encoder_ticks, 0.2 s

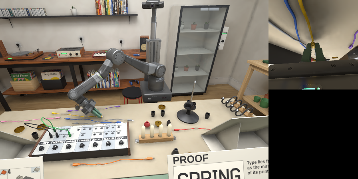R joints 58 71 42 28 100 41, 390 -470 29, 13 67 -73, -98 20 0, 10. Torso joints 455. Base. Camera 1173 -258 668, -87 4 -49, 6 100 -2
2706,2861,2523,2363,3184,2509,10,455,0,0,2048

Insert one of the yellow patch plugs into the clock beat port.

2675,2770,2638,2296,3105,2476,0,455,0,0,2048
